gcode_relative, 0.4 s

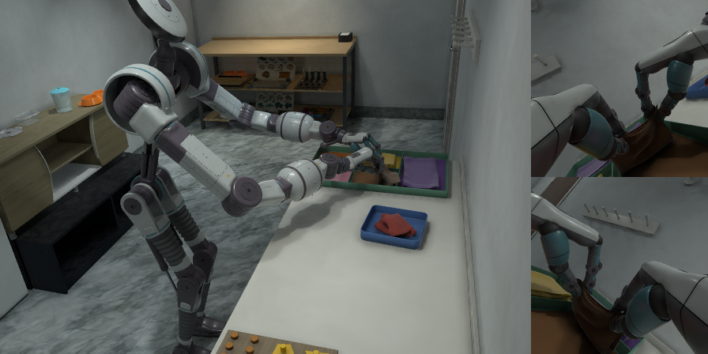R 842 237 92, 61 36 -71, 61 36 71, 2, tips 22 44 155, 30 66 156, 6 66 155. L 829 335 94, 64 -28 -71, -65 29 -70, 1, tips 22 -44 155, 31 -65 156, 6 -66 156. Base. Camera 817 -1653 1024, -21 87 -45, 98 20 -7

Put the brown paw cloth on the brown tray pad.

T1 G91 G1 X-18.3 Y3.2 Z-12.9 A0.0 B0.2 C-4.1 S0.0
T2 G91 G1 X-11.2 Y4.5 Z-12.7 A0.0 B-0.3 C-4.1 S0.0
